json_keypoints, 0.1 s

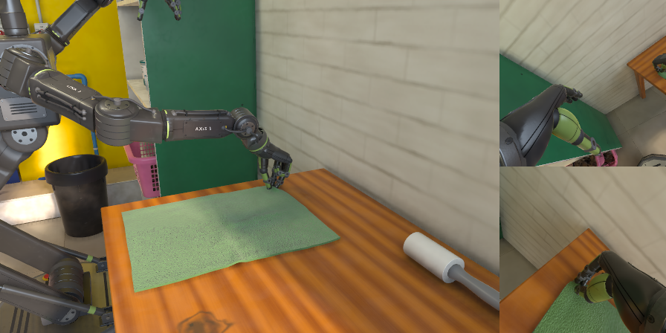R 629 -434 18, 0 1 -100, 98 20 0, 2, tips 15 34 125, 23 50 126, 7 52 126, -10 40 61, -21 39 55. L 425 -41 461, 0 0 -100, -100 0 0, 96, tips 15 12 123, 21 -106 124, 4 -106 125, -13 -107 122, -28 -104 102. Camera 192 -1369 469, 34 87 -36, 93 -37 -2
{"right": {"points": [628.3, -434.2, 137.8, 617.9, -435.7, 17.8, 639.1, -431.3, 17.9], "thumb": [14.8, 34.5, 125.2], "index": [23.2, 50.0, 125.6], "middle": [6.7, 52.3, 126.4], "ring": [-9.6, 40.4, 60.8], "little": [-20.7, 39.1, 54.9]}, "left": {"points": [424.7, -41.1, 581.2, 366.5, -40.9, 461.3, 482.5, -40.8, 461.1], "thumb": [15.0, 12.0, 123.1], "index": [21.1, -105.6, 124.2], "middle": [4.0, -106.2, 125.3], "ring": [-12.6, -106.9, 121.5], "little": [-28.2, -104.4, 102.2]}}

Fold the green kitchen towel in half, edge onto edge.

{"right": {"points": [626.7, -434.1, 139.1, 617.1, -435.5, 19.0, 636.7, -431.4, 19.1], "thumb": [15.8, 45.4, 122.2], "index": [22.5, 47.6, 124.4], "middle": [5.7, 45.3, 123.4], "ring": [-9.6, 40.5, 58.7], "little": [-20.7, 40.1, 52.9]}, "left": {"points": [424.9, -41.2, 581.1, 366.8, -41.0, 461.2, 482.8, -40.9, 461.0]}}
